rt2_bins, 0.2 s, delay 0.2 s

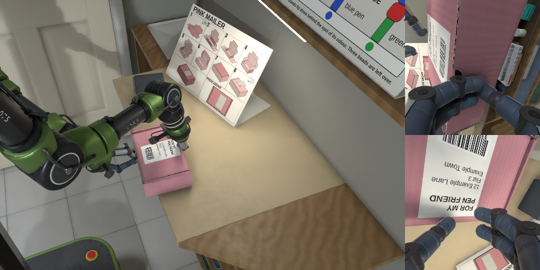R 508 57 106, 11 53 -84, -27 83 49, 23, tips 0 -29 150, 12 11 147, -12 11 147. L 378 80 43, 89 8 -45, -45 -3 -89, 0, tips 0 13 145, 12 5 138, -12 0 141. Base. Camera 227 -754 961, 30 64 -70, 91 -41 1

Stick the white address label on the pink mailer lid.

0 129 129 127 128 128 128 254 128 131 126 128 128 128 128 128 128 129 129 127 128 128 128 211 128 128 128 128 121 130 128 124 129 128 128 128
